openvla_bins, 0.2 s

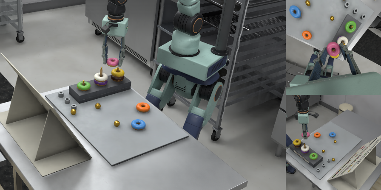R -124 -147 1975, -9 85 52, -98 -16 10, 50. Base. Camera 1098, 9 -85 -52

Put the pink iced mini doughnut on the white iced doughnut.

109 124 133 128 128 128 92 128 128 128
